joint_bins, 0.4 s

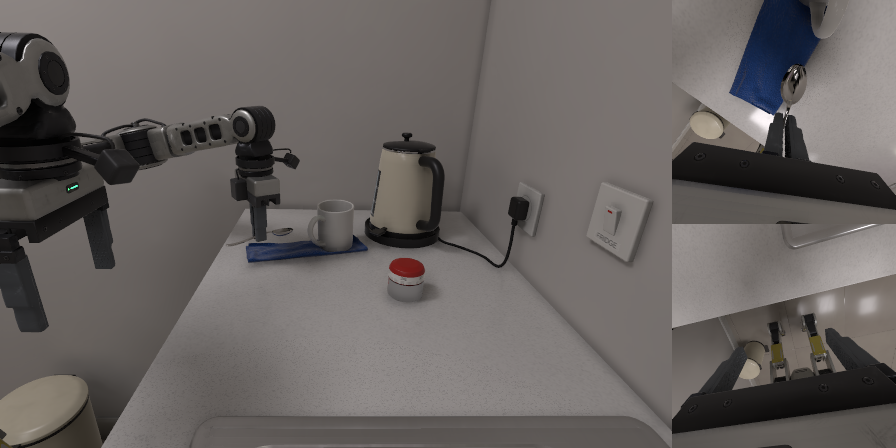R joints 112 14 -81 100 -66 100 -90, 341 10 1061, 0 0 -100, 0 -100 0, 110. L joints 96 58 -82 87 93 -103 60, 478 345 979, 0 0 -100, 51 -86 0, 5. Torso joints 347. Camera 607 -348 1275, 3 93 -37, 100 -2 2

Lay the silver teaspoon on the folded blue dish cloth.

128 128 128 128 128 128 128 255 121 134 128 102 119 133 40 0 128
